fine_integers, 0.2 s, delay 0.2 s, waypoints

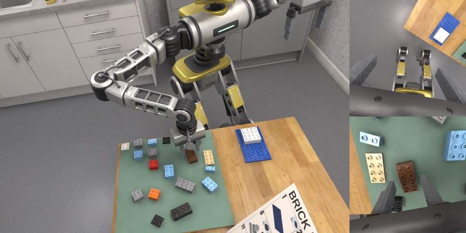R 349 -331 58, 0 0 -100, -21 -98 0, 46. L 370 105 386, 0 0 -100, -9 -100 0, 110. Base. Camera 851 -563 823, -65 25 -72, 48 87 -13
34887,-33127,5781,-31234,3340,-38,4631,36952,10523,38570,31357,-1480,27,11000,0,0,0

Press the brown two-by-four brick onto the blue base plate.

34916,-33105,3995,-31233,3342,-37,4631,36863,10565,38524,31398,-1325,-45,11000,11,0,0
